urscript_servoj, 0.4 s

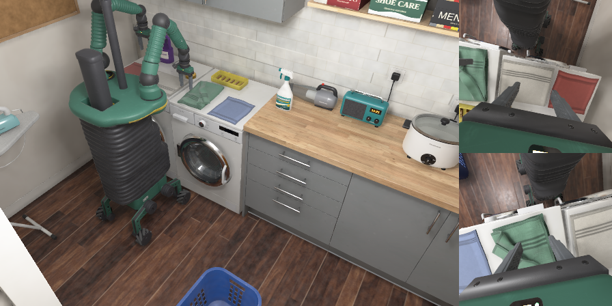R joints -4 25 2 122 -2 33 7, 422 -159 966, 0 0 -100, 0 100 0, 65. L joints -30 7 -28 110 4 64 1, 423 168 1139, 0 0 -100, 1 100 0, 76. Torso joints 700. Base. Camera -1197 -1541 2205, 64 40 -66, 54 -84 1
servoj([-0.0675, 0.4328, 0.0421, 2.1256, -0.0295, 0.5840, 0.1272]) # right
rq_move(104) # right
servoj([-0.5250, 0.1140, -0.4801, 1.9249, 0.0629, 1.1124, 0.0120]) # left
rq_move(79) # left
set_torso([0.700])
set_base([0.000, 0.000, 0.0000])

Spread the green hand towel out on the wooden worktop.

servoj([-0.0623, 0.5475, 0.0347, 2.1330, -0.0363, 0.4634, 0.1210]) # right
servoj([-0.5241, 0.1191, -0.4801, 1.9210, 0.0654, 1.1128, 0.0102]) # left
set_base([0.000, 0.000, 0.0001])
